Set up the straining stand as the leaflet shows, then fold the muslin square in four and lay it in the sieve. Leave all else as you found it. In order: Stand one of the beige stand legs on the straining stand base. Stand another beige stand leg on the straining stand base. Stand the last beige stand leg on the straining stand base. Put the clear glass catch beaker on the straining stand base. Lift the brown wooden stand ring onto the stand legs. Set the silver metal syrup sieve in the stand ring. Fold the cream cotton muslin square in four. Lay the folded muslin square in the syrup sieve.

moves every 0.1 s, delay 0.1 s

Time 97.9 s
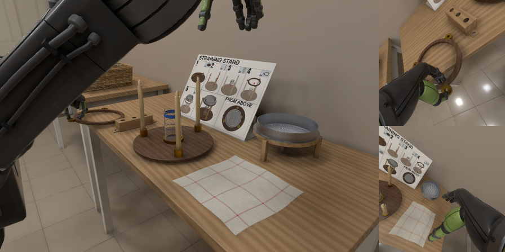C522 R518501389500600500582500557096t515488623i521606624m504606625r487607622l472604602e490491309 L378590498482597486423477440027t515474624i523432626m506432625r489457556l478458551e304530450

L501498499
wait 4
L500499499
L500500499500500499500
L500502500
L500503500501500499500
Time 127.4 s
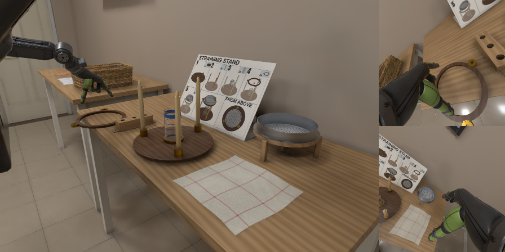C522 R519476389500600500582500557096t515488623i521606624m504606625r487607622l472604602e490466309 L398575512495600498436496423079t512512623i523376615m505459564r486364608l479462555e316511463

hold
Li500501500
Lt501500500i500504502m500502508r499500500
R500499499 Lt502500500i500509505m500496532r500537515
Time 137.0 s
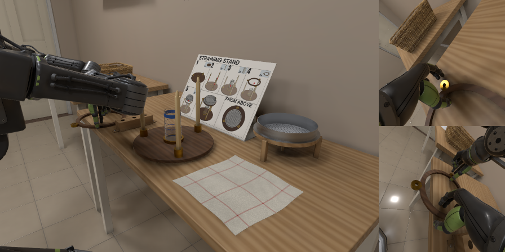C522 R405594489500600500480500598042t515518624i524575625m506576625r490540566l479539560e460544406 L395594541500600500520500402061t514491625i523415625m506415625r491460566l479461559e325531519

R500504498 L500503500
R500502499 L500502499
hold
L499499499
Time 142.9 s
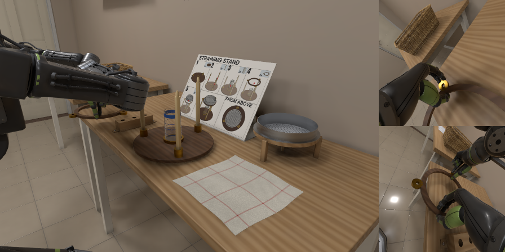C522 R405585489500600500480500598009t515535623i524560625m506560625r490542556l478542551e461541407 L395585541500600500520500402034t515478624i523430625m506430625r490457556l478458551e324529519

R501476497e503484504 L502475498
R502476497e505477503 L502476497
R504476497e506473503 L503477497
R504477497 L506477497
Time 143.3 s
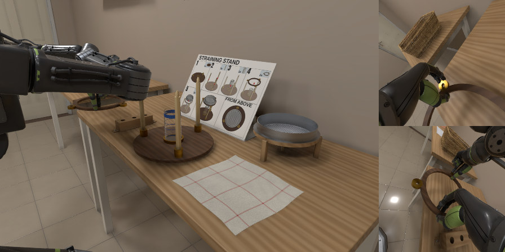C522 R406575489500600500480500598009t515535623i524560625m506560625r490542556l478542551e463534408 L396575541500600500520500402034t515478624i523430625m506430625r490457556l478458551e324527520

R503478496500503500500e504477502 L510478497500503500500
R501477495500506500500e503470503 L513477498500506500500
R500477494500508500500 L515478497500507500500e510494503
R500478494500508500500e500476502 L515478496501507500500
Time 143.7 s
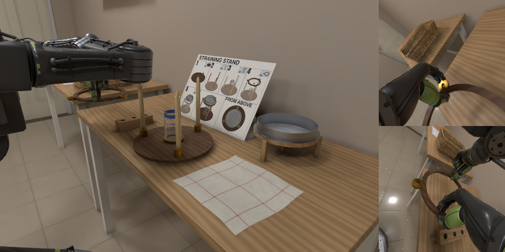C522 R407566487500600500486500599009t515535623i524560625m506559625r490542556l478542551e465523408 L401566540500600500514500401034t515478624i523430625m506430625r490457556l478458551e328526521

R502478495500507500500e500473501 L514477496501507500500e506498502
R503478495499506500500 L513478495500507500500
R504477496500505500500t500509497m500494496e500474499 L514478495500506500500e512493503
R504479495500505500500e500472497 L514479494500505500500
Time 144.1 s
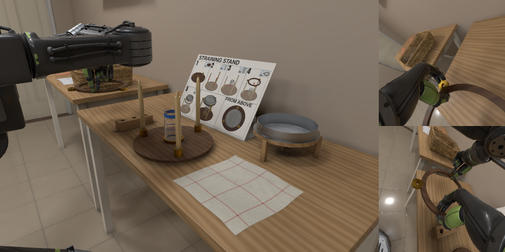C522 R408557486500600500496500600009t515535623i524559625m506559625r490542556l478542551e465513408 L407557539500600500504500400034t515478624i523430625m506430625r490457556l478458551e332524522

R504477495500506499500 L513477494500505500500
R503477495500506500500 L514477494500506500500
R503479495500505500500e498479497 L514478494500505500500
R504478495500504500500t501511497i499495498m499495498e497472494 L514479494500504500500e513491501
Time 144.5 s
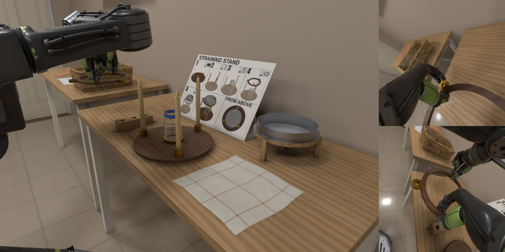C522 R410548484500600500504500600009t515534623i523559625m507559624r490542556l478542551e466503407 L413548537500600500496500400034t515478624i523430625m506429625r490457556l478458551e338521523

R506478494500504500500 L514479493500505500500e514486501
R508480493500505500500 L515480492501505500500e513484501
R509482491500505500500e500493497 L518481490501505500500e514483500
R510486490500505500500e504493491 L520485489500505500500e516484499
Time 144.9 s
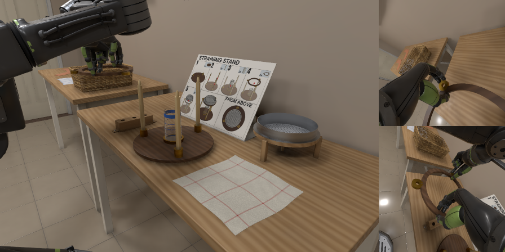C522 R413540482500600500511500599009t515534624i523559625m506559624r490542556l478542551e466494404 L419540534500600500489500401034t515478624i523429626m506429625r490457556l478458551e344516523

R512488488500505500500 L521486487500505500500e515484499
R511489487500505500500 L521488485500505499500e516484498
R510492488500506500500 L522491484500506499500e516486497
R510495488500507499500 L523494485500508500500t503486497r500500499
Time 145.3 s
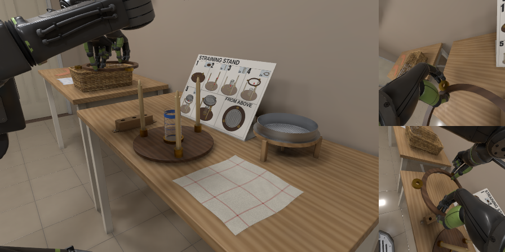C522 R418535477500600500519501598009t515534624i523559625m506559624r490542556l478542551e468490399 L429535529500600500481500402034t515478624i523429626m506429625r490457556l478458551e352509523

R510496488500508499500 L523496484500508500500
R511496487500507500500 L522497484500507500500
R512498486500506500500 L522499483500506500500
R514499485500505500500 L522498483500505499500
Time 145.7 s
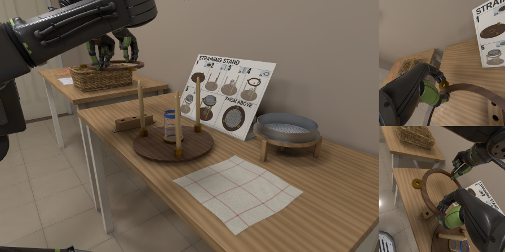C522 R422534473500600500529500596009t515534624i523559625m506559624r490542556l478542551e470489395 L438534523499600500470500404034t516478624i524429626m506429625r490457556l478458551e360506521

R514499485500505500500 L522499483500504499500
R513499486500505500500 L522500483500504500500e520496494
R512499486500505500500 L521500483500505500500
R512499486500505500500 L521499483501505500500
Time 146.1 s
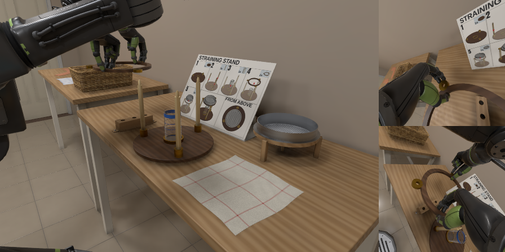C522 R428534468500600500536500593009t515535624i523559625m506559624r490542556l478542551e473489389 L447535517500600500465500406034t516478624i524429626m506429625r490457556l478458551e368505519

R513499486500505500500e508506488 L521499482501505500500
R514499485500505499500 L521498482500505499500
R514499485500505500500 L521498482500504499500
R512498486500505500500 L521499481500504500500
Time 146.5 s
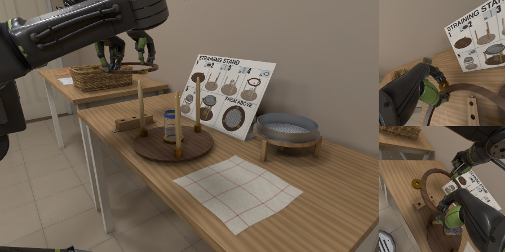C522 R434534461500600500543500590009t515535624i523559625m506559624r490542556l478542551e476490384 L457535509500600500457500410034t516478624i524429626m506430625r490457556l478458551e377505515

R512499486500505500500 L521499481500505500500
R513499487500504500500 L521499481500505500500
R513500488500504500500 L521499481500505500500
R513500488500505500500 L522499482500505500500e519496487
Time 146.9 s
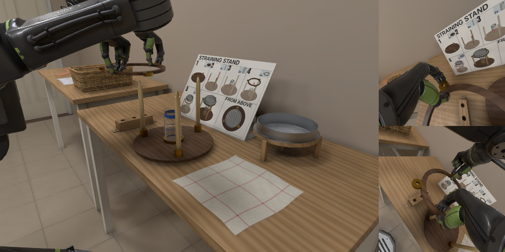C522 R439534456500600500549500587009t515535624i523559625m506559624r490542556l478542551e479491377 L465535502500600500451500413034t516478624i524429626m506429625r490457556l478458551e385504511

R514499487500506500500 L522499482500505499500
R514498487500505499500 L521499482501505499500t501486497
R513498487500505499500 L521499482500504500500
R513499487500505500500 L521498482500504500500
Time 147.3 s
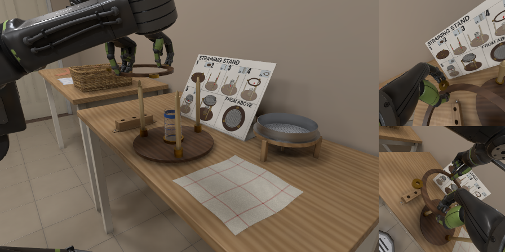C522 R446535451500600500556500583009t515534624i523559625m506559624r490542556l478542551e481492371 L476535494500600500444500417034t515478624i524429626m506429625r490457556l478458551e393503505

R513499488500505500500 L520498482500505499500
R513499488500505500500e503500485 L519499482500505499500
R512499488500505500500 L519499482500505500500
R512499488500504500500t500512496m500496498 L519499481500505500500
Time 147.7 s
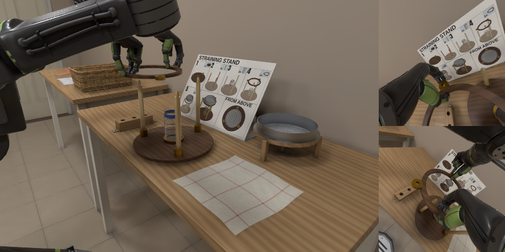C522 R451535446500600500561500579009t515534624i523559625m506559624r490542556l478542551e482492365 L484535487500600500439500421034t515478624i524429626m506429625r490457556l478458551e400503498

R513499488500504500500 L519499481500505499500
R514499489500505500500 L519498482500505499500
R514499489500505499500 L519499482500505500500
R514499489499505499500 L519500481500504500500e515496477
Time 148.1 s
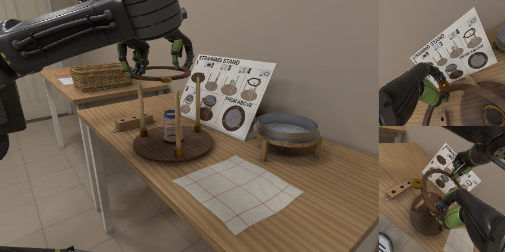C522 R458535440500600500567500574009t515534624i523559625m506559624r490542556l478542551e483493358 L495535478499600500432500426034t515478624i524429626m506429625r490457556l478458551e407503491

R514498489500505500500 L520500481500504499500e514492476
R513498489500505500500 L520499482500505499500
R511498491500504500500 L516498485500505500500e511495477
R509499493500503499500 L512498488500503499500
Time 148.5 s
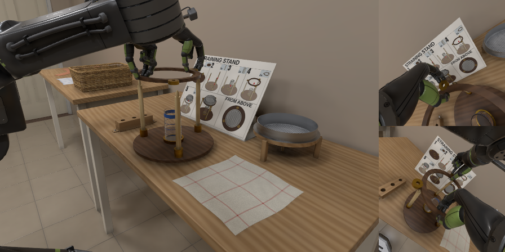C522 R465535435500600500573500569009t515535624i523559625m506559624r490542556l478542551e484494352 L504536470499600500427499431034t515477624i524429626m506429625r490457556l478458551e413501480

R506498496500503499500 L508498492500502499500
R503498497 L504499495
L501499498500501500500
hold
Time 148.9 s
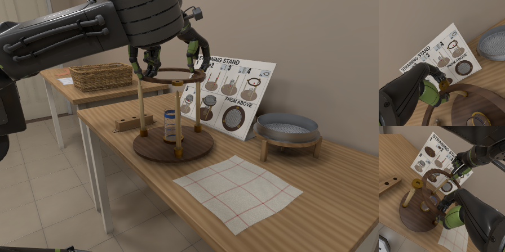C522 R467535433500600500575500566009t515535624i523559625m506559624r490542556l478542551e484495349 L507536467499600500426500433034t515477624i524429626m506429625r490457556l478458551e416500474

hold
hold
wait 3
R498498502 L497498501
hold
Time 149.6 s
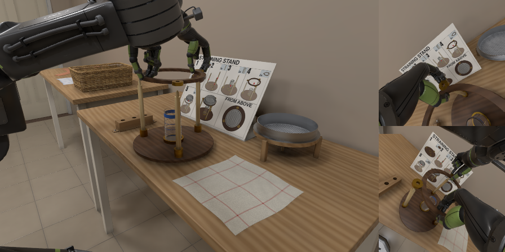C522 R467535433500600500575500566009t515535624i523559625m506559624r490542556l478542551e484495349 L508536467499600500425500434034t515477624i524429626m506429625r490457556l478458551e416500474

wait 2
L498499500
R498500501
R498501501 L497500501
R498502500 L497501501500500499500
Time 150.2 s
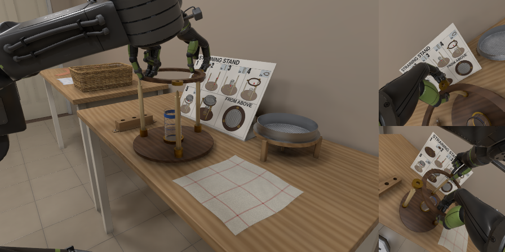C522 R467535433500600500575500566009t515535624i523559625m506559624r490542556l478542551e484495349 L507536468499600500425500434034t515477624i524429626m506429625r490457556l478458551e416500474

R497503499500500499500t502512496m500496499 L496502500
R497504499e500499499 L496502500500499499500
R498504500500499499500 L497503500
R499503500500499499500 L497502501499500499500
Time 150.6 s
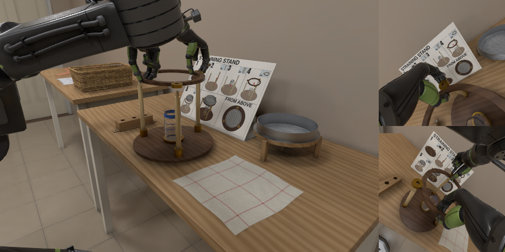C522 R467537433501600500575499566009t515535623i523559625m507559625r490542556l478542551e484495349 L507537468500600500425500433034t515477624i524429626m506429625r490457556l478458551e415501476

R498503500 L497502500499500498500
R498502500500500499500
L498500500
hold
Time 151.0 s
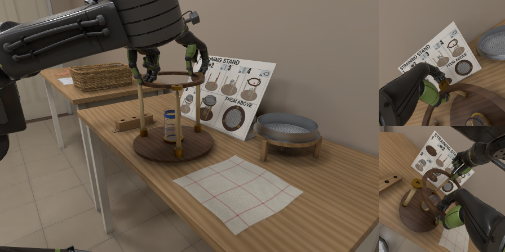C522 R467539433502600500574499567009t515535624i523559625m507559625r490542556l478542551e484496349 L506538468502600500426501433034t515477624i524429626m506429625r490457556l478458551e415502478

hold
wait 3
R498500500 L498499500
R498502500 L499501500
R498503500 L499503500
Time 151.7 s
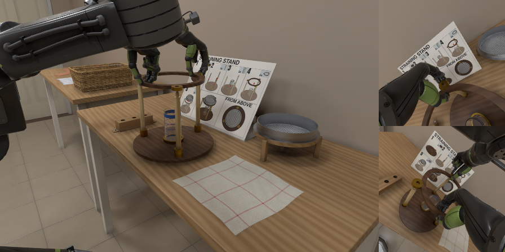C522 R467539433502600500574498567009t515535623i523559625m507559625r490542556l478542551e484496349 L506539468502600500426501433034t515477624i524429626m506429625r490457556l478458551e415502478

R498503500 L499503500
R498503500 L498503500
R498503500 L498503501
R499503501 L498503501
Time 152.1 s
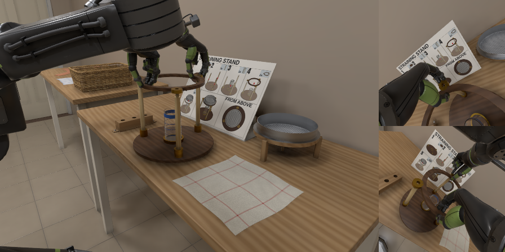C522 R467540433502600500574498567009t515535623i523560625m507559625r490542556l478542551e484497349 L507540468502600500426501433034t515478624i524429626m506429625r490457556l478458551e415503478

R499503501 L498503500
R498503500 L498503500
R498503500 L498503500t503487497m500508497
R499502500 L498502500
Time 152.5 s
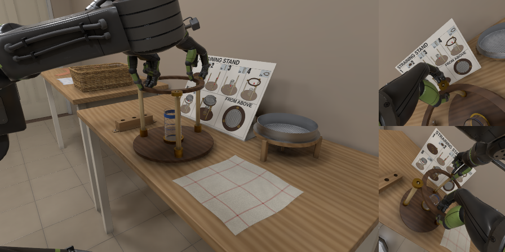C522 R467543433502600500574498567009t515535623i523560625m507559625r490542556l478542551e485498350 L506543468502600500426501433034t515478624i524429626m506429625r490457556l478458551e415504479

R499501500 L498501500
R499501500 L498501500
hold
R498500501 L498500500
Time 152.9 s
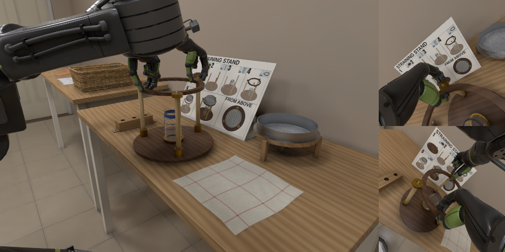C522 R467544433502600500574498567009t515535623i523559625m507559625r490542556l478542551e485499349 L506544468502600500426501433033t516478624i524429626m506429625r490457556l478458551e415505479

R498500501
L499499500
R499500500
hold
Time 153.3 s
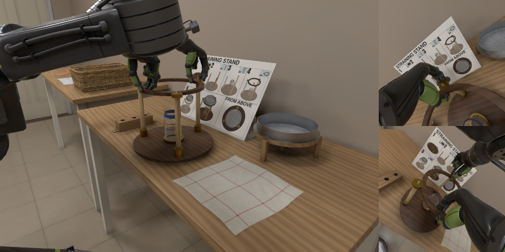C522 R467544433502600500574498567009t515535623i523559625m507559625r490542556l478542551e485499350 L506544468502600500426501433034t516478624i524429626m506429625r490457556l478458551e415505479

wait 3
Rt500507498i500497499m500498499 L498499500t501492499i500504499m500504499
Rt500501500i500499500m500499500 Lt500499500i500501500m500501500
Rt500498500i500502500m500502500 Lt500502500i500498500m500498500
Rt500496500i500504500m500504500 Lt500504500i500496500m500496500
Rt500491500i500510500m500511500r500499502l500499501 Lt500509500i499490500m500491500r500501502l500500501
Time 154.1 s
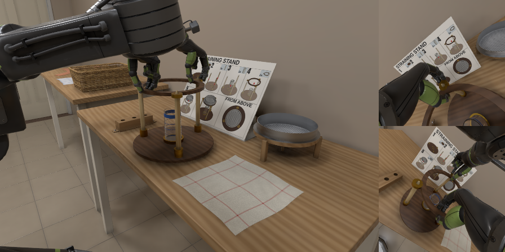C522 R467544433502600500574498567013t515533624i523561625m507561625r490542556l478542551e485499350 L506544468502600500426501433037t515480624i524427626m506427625r490457556l478458551e415505479

Rt500484500i500515500m500515500r500499504 L499499500r500502504l501501504
Rt500487500l501498505 Lt500504500i500495500r500503505l500501503
Rr500499506l500500504 Lr500501506l501502505
Rl500499503 Ll500500503
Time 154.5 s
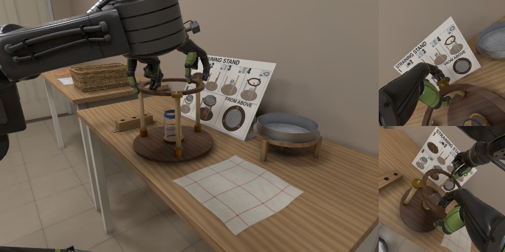C522 R467545433502600500574498567042t515518624i523576625m507576625r490541560l478540555e485499350 L507544468502600500426501433053t515487624i523419626m506419625r490460560l478460554e415505479

Rr500499505l500500502 Lr500500504l500500503
Rr500500502 Ll500500502
Rr500500502l501500502 Ll501501502
Li500501500r500500501
hold
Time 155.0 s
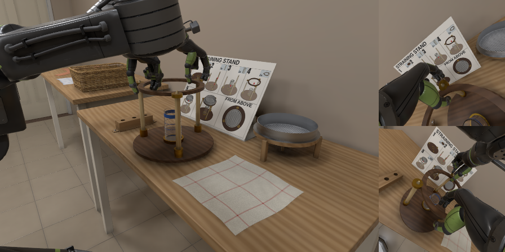C522 R467545433502600500574498567045t515517624i524576625m507576625r490540566l479540558e485499350 L507544468502600500426501433053t515487624i524419626m506419625r490460565l479461559e415505479

Rl500500501
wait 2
R499498500 L498497500
R499492500e500491501 L498492500e500492498
R498483500e500483501 L498483500e501483499
R498476501e500476501 L498476500e501476499
